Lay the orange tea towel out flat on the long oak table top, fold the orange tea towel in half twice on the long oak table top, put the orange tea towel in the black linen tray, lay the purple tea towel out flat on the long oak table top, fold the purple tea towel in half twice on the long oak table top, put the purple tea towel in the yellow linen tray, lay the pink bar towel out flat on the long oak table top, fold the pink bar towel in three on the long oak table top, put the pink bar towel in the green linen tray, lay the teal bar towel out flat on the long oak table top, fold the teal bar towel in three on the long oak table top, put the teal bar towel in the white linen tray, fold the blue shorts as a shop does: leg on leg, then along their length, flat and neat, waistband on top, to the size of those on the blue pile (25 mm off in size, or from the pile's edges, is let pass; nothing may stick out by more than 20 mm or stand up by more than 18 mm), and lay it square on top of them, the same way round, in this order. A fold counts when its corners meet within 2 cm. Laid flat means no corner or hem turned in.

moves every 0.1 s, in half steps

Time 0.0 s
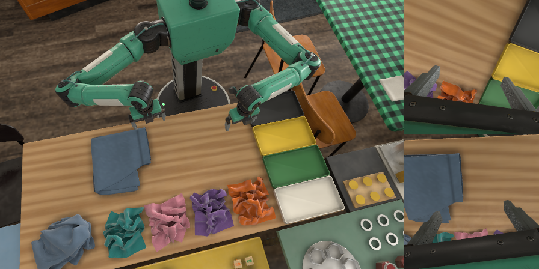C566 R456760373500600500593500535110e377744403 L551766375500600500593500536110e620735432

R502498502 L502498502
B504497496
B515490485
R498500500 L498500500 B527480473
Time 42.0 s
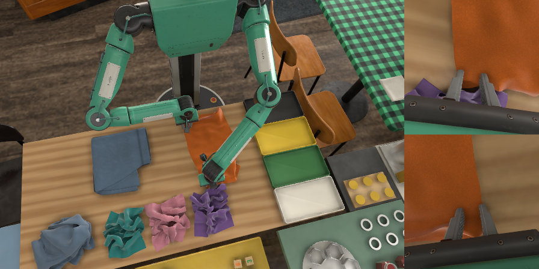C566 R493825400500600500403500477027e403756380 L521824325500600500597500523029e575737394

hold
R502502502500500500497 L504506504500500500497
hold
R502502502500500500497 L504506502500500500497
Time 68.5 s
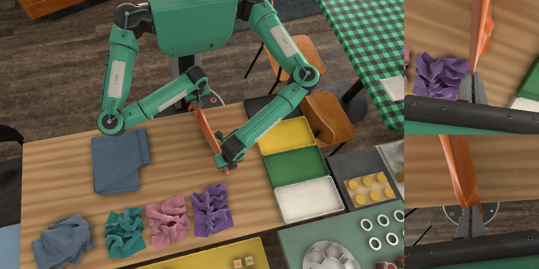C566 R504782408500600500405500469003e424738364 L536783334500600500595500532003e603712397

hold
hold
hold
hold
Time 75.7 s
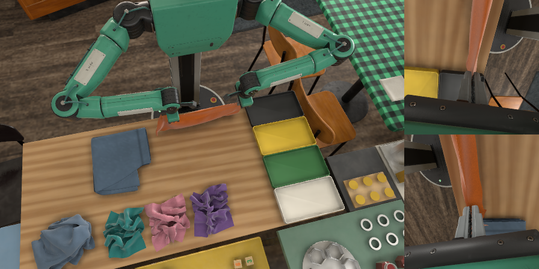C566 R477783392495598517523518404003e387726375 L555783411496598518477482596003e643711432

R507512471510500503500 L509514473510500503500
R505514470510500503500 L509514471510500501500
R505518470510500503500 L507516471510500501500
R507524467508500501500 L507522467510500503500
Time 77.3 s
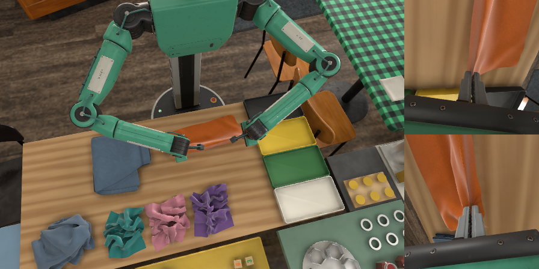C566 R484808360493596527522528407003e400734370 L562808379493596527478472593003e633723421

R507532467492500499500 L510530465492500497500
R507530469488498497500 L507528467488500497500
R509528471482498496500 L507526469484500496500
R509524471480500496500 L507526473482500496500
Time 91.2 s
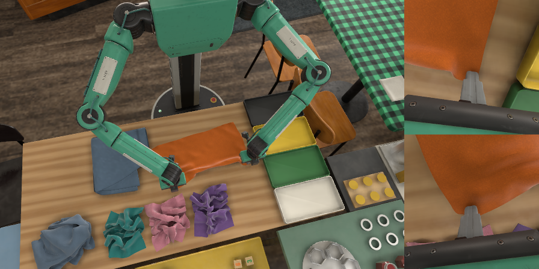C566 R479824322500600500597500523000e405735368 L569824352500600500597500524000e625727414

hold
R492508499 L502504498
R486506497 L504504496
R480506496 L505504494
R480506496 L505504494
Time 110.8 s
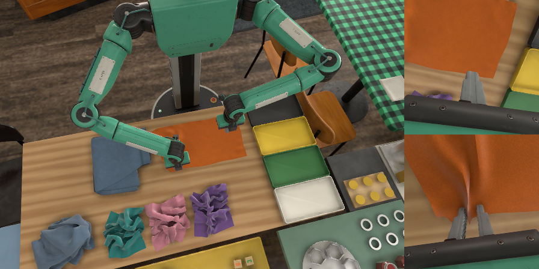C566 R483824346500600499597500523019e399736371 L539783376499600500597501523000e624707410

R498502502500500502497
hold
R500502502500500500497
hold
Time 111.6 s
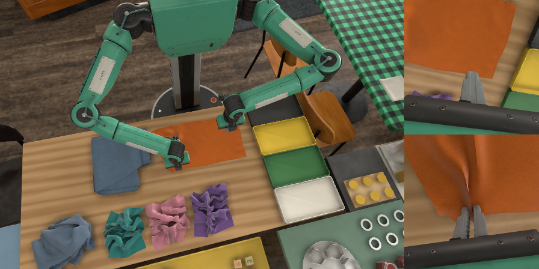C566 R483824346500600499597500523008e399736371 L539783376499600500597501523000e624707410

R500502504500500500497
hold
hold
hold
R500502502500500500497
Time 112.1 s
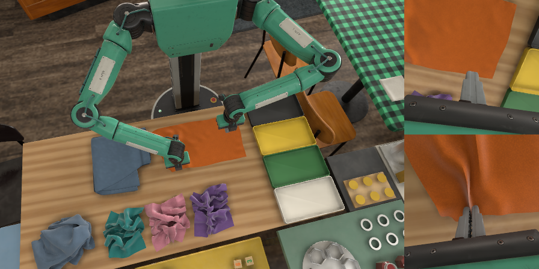C566 R483825346500600499597500523002e399736371 L539783376499600500597501523000e624707410

hold
hold
R499484506500500500506
R501464508
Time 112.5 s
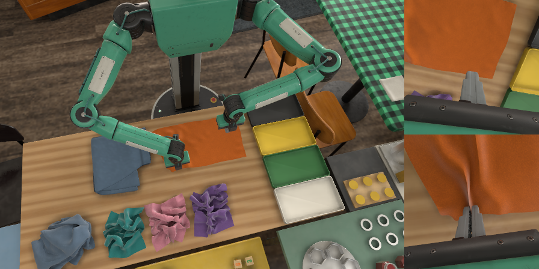C566 R483823346500600499597500523003e399735371 L539783376499600500597501523000e624707410

R503454508
R505454509
R503456510
R503458508
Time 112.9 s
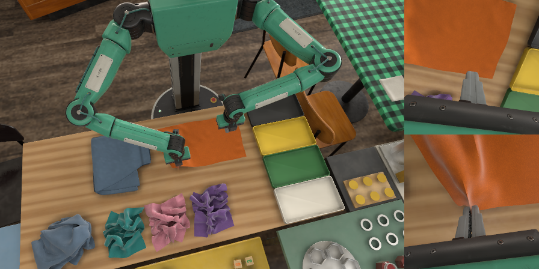C566 R483813348500600499597500523003e397731371 L539783376499600500597501523000e624707410

R501474506
R502490504
hold
hold
hold
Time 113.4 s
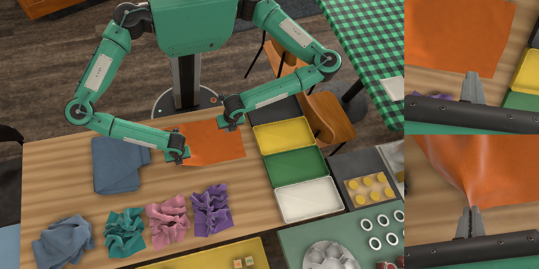C566 R484811348500600499597500523003e397730370 L539783376499600500597501523000e624707410

R498496502497500514500
R498492500493500525500
R500490500493500531500
R500490500493500531500
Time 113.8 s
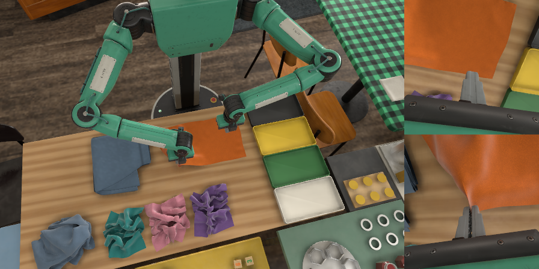C566 R483810348483598496596518523003e404729367 L539783376499600500597501523000e624707410

R498490502493500531500
R496488502491500531500
R496488502491500531500
R498488502493500529500
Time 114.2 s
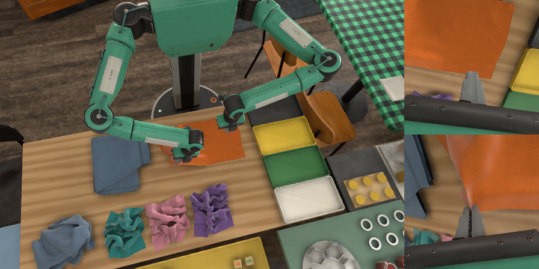C566 R483808348461591490589540521002e415727363 L539783376499600500597501523000e624707410

R498488502493500529500
R498490502493500531500e564492486
R500488504493500531500e570480485
R500486502493500529500e567474489
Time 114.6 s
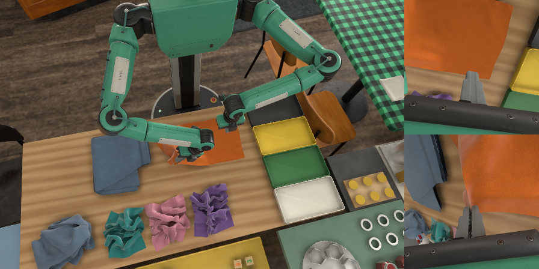C566 R482806348441580486578560519003e428725360 L539783376499600500597501523000e624707410

R500490500494500518500e545482494
hold
hold
R498498502
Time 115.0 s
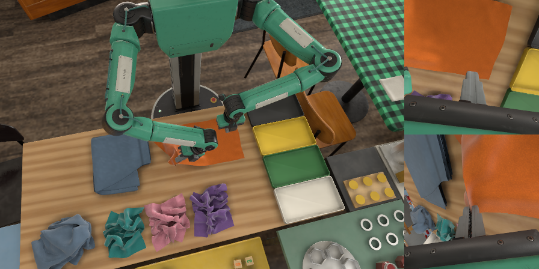C566 R482805348438576484574564517003e433722359 L539783376499600500597501523000e624707410

hold
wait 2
R498500502
hold
hold
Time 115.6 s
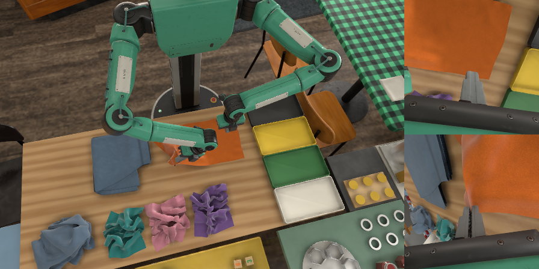C566 R482805348438577484575564517003e433722359 L539783376499600500597501523000e624707410

hold
R500506502e510500499
R500514502e516498498
R502518500e518496498
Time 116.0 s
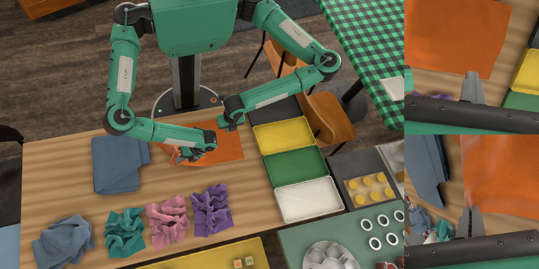C566 R482808348437576484574564517003e434722359 L539783376499600500597501523000e624707410

R502518500e518498500
R500518500e514504501
R500520502500500498500e508510501
R506520503503500490500
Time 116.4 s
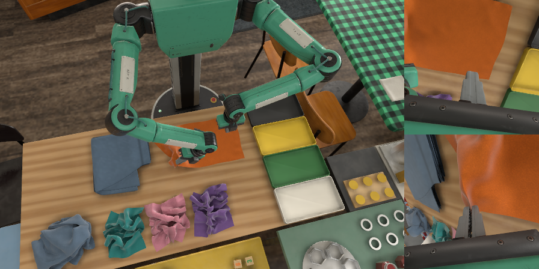C566 R483812348438577485575563518002e437722359 L539783376499600500597501523000e624707410

R514518501504500482500
R514518503504500478500
R516520506506500477500
R516520504506500477500
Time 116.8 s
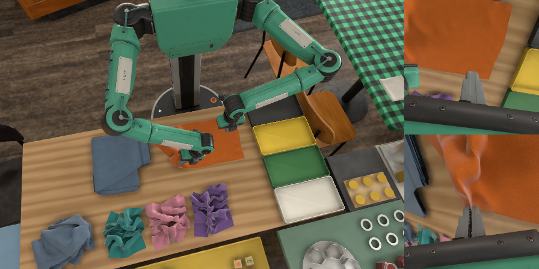C566 R486816348451587488584550520002e432724359 L539783376499600500597501523000e624707410

R514520501506500477500e467524509
R512514501505500474500e459524512
R508510503505500472500
R506508503507500471500
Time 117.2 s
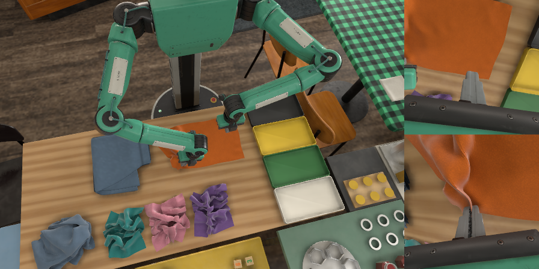C566 R489820348469595492592532522002e424727361 L539783376499600500597501523000e624707410

R506510503507500471500
R508508503507500471500
R510506503507500471500
R508506503507500471500
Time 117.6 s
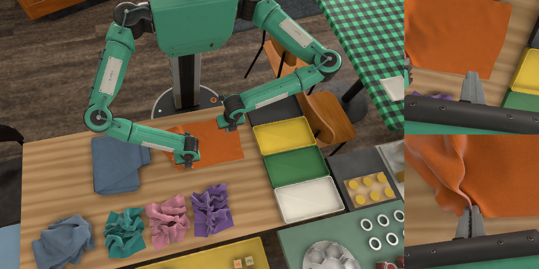C566 R491822348490599497597511523002e413730364 L539783376499600500597501523000e624707410

R506506503507500475500
R504502500504500482500
hold
hold
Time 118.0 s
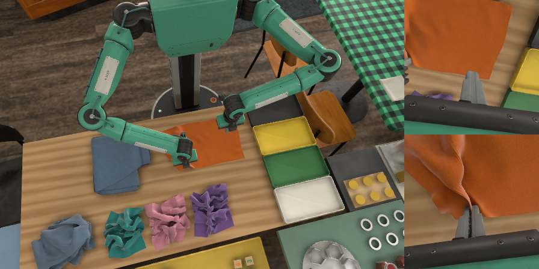C566 R491822348500600500597500523002e407731366 L539783376499600500597501523000e624707410

hold
hold
R500508502
R500518504
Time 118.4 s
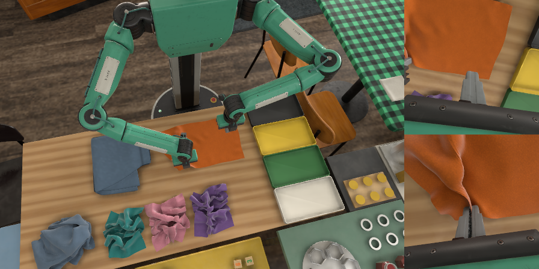C566 R491824348500600500597500523002e407731366 L539783376499600500597501523000e624707410

R500514504
hold
hold
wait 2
R492506501500500500540
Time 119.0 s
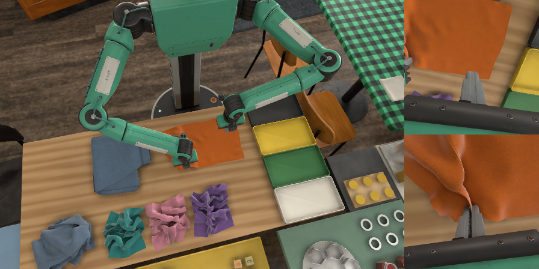C566 R491824348500600499597500523002e408732366 L539783376499600500597501523000e624707410

R486506499500500500540
R480506498500500500540
R478506498500500500526
R478506498
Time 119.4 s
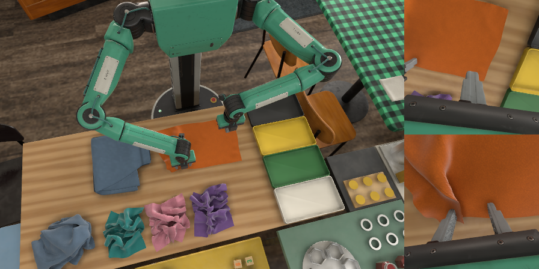C566 R489824347500600499597500523055e405732367 L539783376499600500597501523000e624707410

R480504498
R480504498
R480504498
R480504498
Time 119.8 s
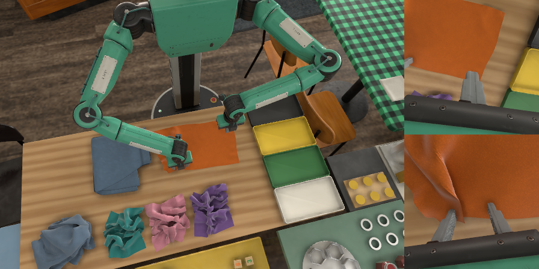C566 R485824347500600499597500523055e403731368 L539783376499600500597501523000e624707410

R480504498
hold
hold
hold
hold
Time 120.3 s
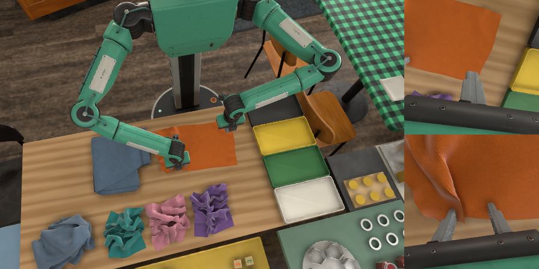C566 R483824346500600499597500523055e401731369 L539783376499600500597501523000e624707410

R484482502
R470458503
R466444503
R467444505
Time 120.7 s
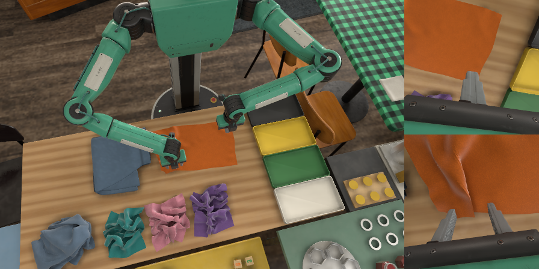C566 R478817346500600499597500523056e395726370 L539783376499600500597501523000e624707410

R470442503
R472448503
R482468502
R494488503
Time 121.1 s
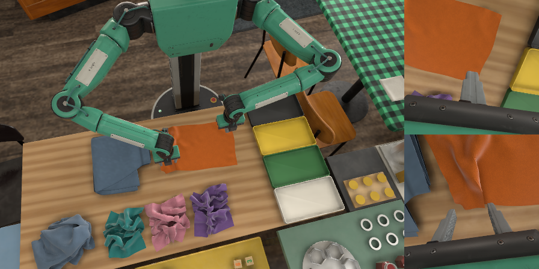C566 R472807347500600499597500523056e388721373 L539783376499600500597501523000e624707410

hold
hold
R500508500500514500493 L507522487
R496516498500530500500 L513544471
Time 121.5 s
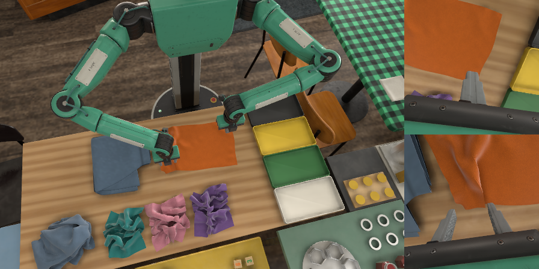C566 R472808346500600499598500519052e388721373 L540784375499600500597501523000e624708410

R496518498500536500493 L516556463
R496518500500536500493 L514556463
R496516500500534500493 L515558465
R494516499500534500493 L515556467
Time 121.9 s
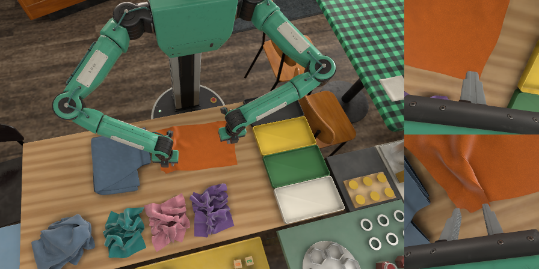C566 R471812346500600500600500493038e388724373 L543797366499600501597501523000e621715409

R494516499500534500493 L515554465498500498500
R496516500500536500493e504508498 L515554465
R496516500500536500493 L515554467
R496518500500534500493 L515554467
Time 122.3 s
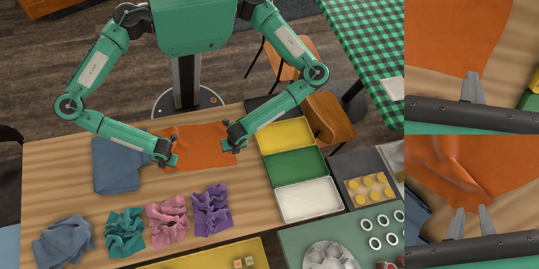C566 R470816345500600500594500467024e388726374 L546809359500600500597500523000e618721407

R496516500500534500493 L517552466
R496516502500532500493 L517550468
R498510500498520500493 L510530481
R500502502498506500495
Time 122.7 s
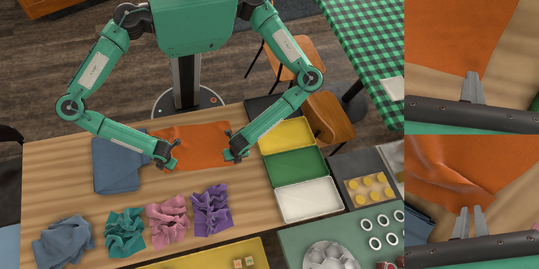C566 R469820345500600500585500448010e388729375 L549819352500600500597500523000e615727406

R500498504500500500496
L502496502
R500500502500500500497 L502500502
R500510500 L504510502
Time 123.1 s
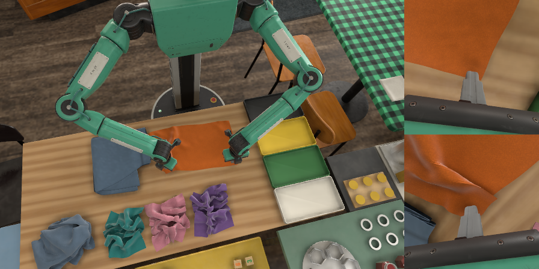C566 R469820345500600500585500447000e388729375 L549819352500600500597500523000e615727406

R498520502 L504520504
R498524502 L504526504e494510499
R498520502 L504524504500500502500
R500512502 L504514504
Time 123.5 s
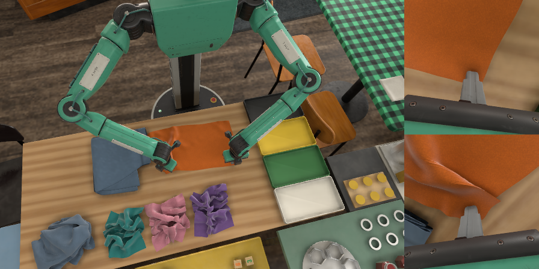C566 R468824345500600500585500447000e389731375 L549824352500600500597500523000e614729407

hold
hold
hold
L512504505
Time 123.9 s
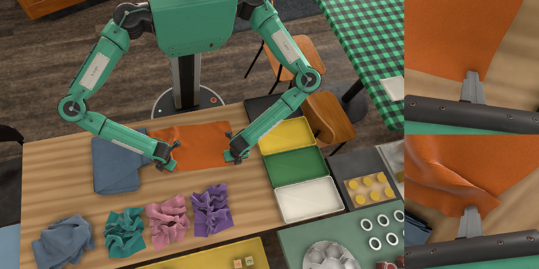C566 R468824345500600500585500447000e389731375 L550824353499600500597501523000e614729407

L519504510
L525504513
L525504514
L527504515
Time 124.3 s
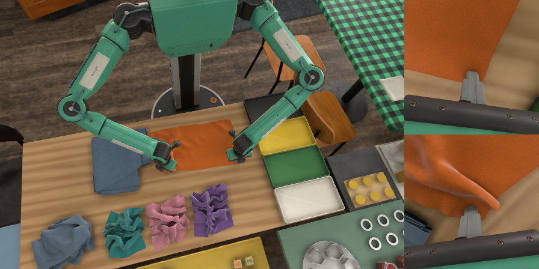C566 R468824345500600500585500447000e389731375 L554824355499600500597501523000e618728409

L525504514
L525504513
L527504513
L527504513
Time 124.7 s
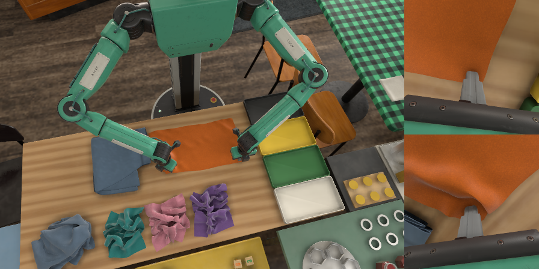C566 R468824345500600500585500447000e389731375 L559824357499600500597501523000e622728412

L525504514
L525504514
L525506514
L527506513
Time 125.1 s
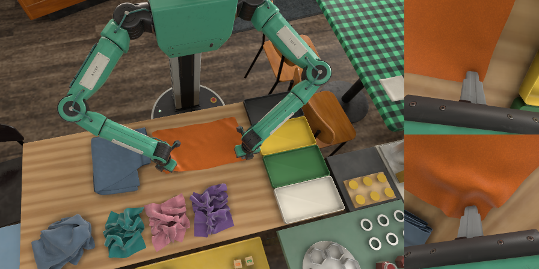C566 R468824345500600500585500447000e389731375 L564824359499600499597501523000e625727415

L525506514
L517506512
L509506507
hold
hold
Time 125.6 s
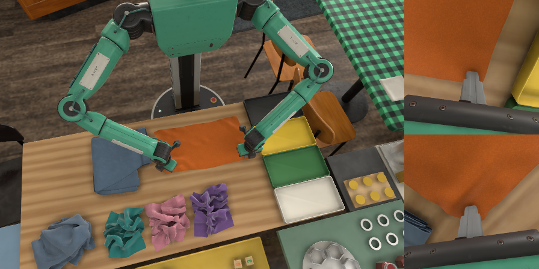C566 R468824345500600500585500447000e389731375 L566824360499600500597501523000e628727417

hold
R503504508 L507506509
R507504515 L509506515
R510504519 L510506517
R510504519 L510506519
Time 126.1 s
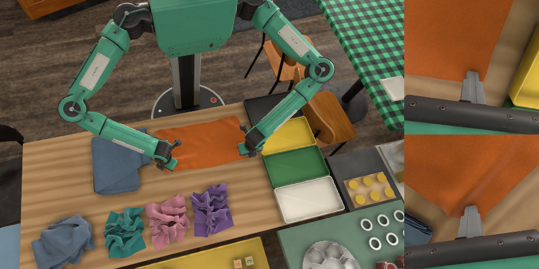C566 R469824346500600499585500447000e389732375 L567824362499600499597501523000e629726418

R508504519 L510506519
R508504517 L510506519
R508504517 L510504517
R510504519 L510504517
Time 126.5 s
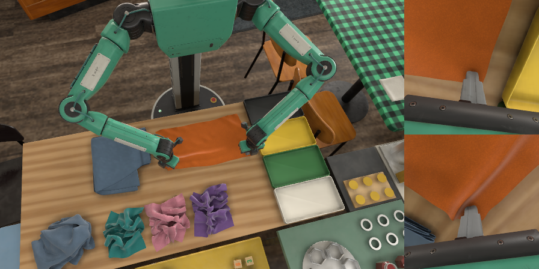C566 R471824349500600499585500447000e389732375 L569824364499600499597501523000e631726420

R510504519 L510504517
R508504519 L510504519
hold
hold
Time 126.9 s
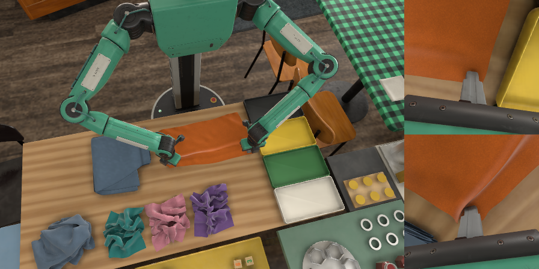C566 R473824352500600499585500447000e390733375 L571824367499600499597501523000e633726422

L502504504
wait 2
R500492504
R500480504
R502470502
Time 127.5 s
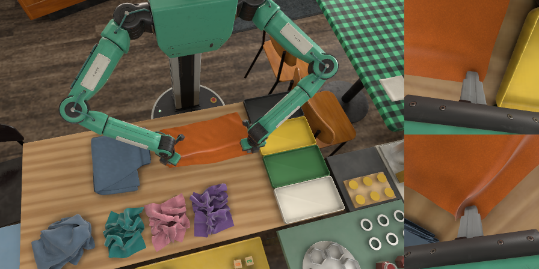C566 R472823352500600500585500447000e389732375 L571824367499600500597501523000e633726422

R500468498
R493466487
R486464477
R481464472
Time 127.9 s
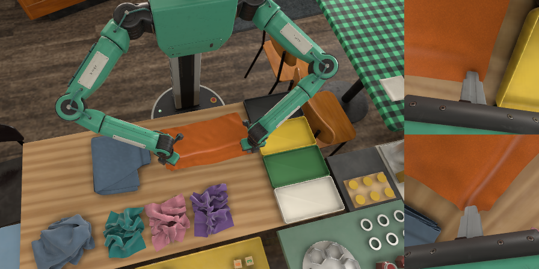C566 R471816349500600500585500448000e387728375 L571824367499600500597501523000e633726422

R478466474
R485476484
hold
hold
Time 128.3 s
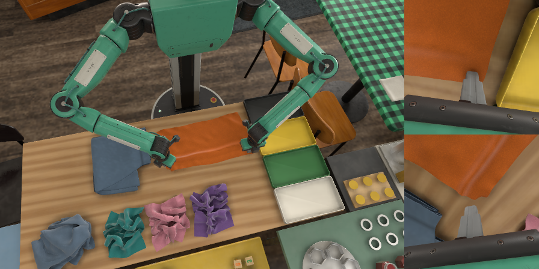C566 R468811345500600500585500448000e385726375 L571824367499600500597501523000e633726422

hold
R506502505500516502540e511500493
R509506507500532502540e513504493
R509506507500538500540
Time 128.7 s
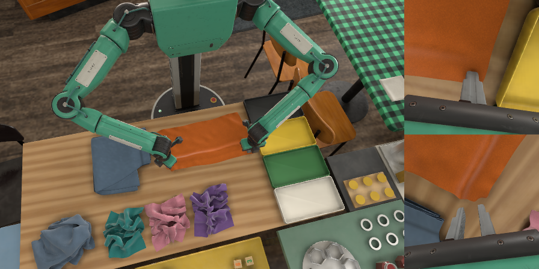C566 R469812346499600500576501435034e386726375 L571824367499600500597501523000e633726422

R509504507500538500533
R511504509500538500500
R511506509500538500500
R509506509498538500500
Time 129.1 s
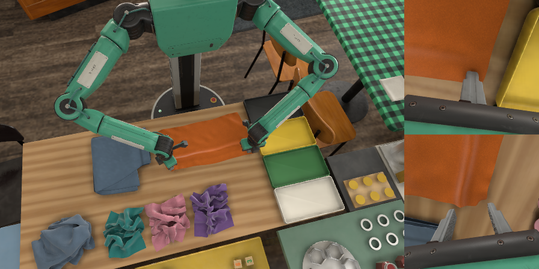C566 R471813347499600500555501416056e387728375 L571824367499600500597501523000e633726422

R509506507498538500500
R509506509500538500500
R509504507500538500500
R509504507500538500500
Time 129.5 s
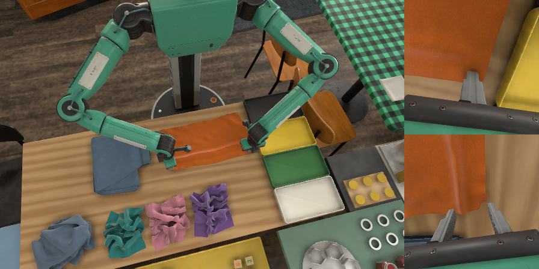C566 R473815348500600500529500404056e388731375 L571824367499600500597501523000e633726422

R509506507500538500500
R509506509500536500500
R509504509500536500500
R509504509500538500500e508506497
